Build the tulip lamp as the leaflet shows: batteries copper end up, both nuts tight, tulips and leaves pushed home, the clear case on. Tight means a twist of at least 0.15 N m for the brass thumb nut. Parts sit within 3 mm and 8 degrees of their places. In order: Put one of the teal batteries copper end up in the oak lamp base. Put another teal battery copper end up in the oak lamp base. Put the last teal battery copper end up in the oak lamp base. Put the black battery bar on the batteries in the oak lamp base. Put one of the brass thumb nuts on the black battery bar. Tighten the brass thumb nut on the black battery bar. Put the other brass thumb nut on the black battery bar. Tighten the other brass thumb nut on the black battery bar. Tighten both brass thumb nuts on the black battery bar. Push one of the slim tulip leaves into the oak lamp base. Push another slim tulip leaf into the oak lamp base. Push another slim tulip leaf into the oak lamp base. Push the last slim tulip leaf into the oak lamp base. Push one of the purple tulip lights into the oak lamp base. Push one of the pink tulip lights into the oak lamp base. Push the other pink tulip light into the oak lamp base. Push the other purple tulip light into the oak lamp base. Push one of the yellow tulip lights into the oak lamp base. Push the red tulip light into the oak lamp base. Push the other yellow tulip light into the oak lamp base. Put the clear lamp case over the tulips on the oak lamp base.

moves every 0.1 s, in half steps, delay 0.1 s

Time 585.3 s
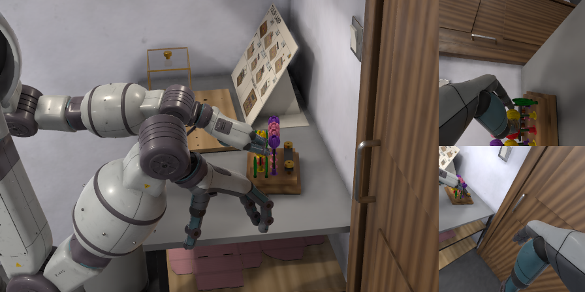C530 R494705528500600501590499543119t521487652i530630654m506630655e402735530 L515741667558566549427514567014t521467653i523421656m509444579e356717688

L481470486t500505500i499493499m500499504
L485460489t500502500i499495499m500501508
L493454491m500501505
L498454496t501498500m500502508
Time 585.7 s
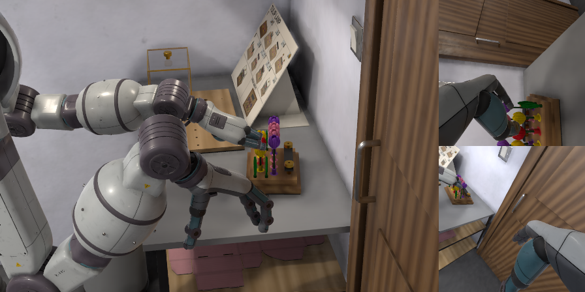C530 R493705528500600501590499543119t521487652i530630654m506630655e402735530 L511734665558566549427514567021t521471653i522415655m509445584e355717689

L500462498i500501500m500501506
L500478500m500500506
hold
Lm500500502
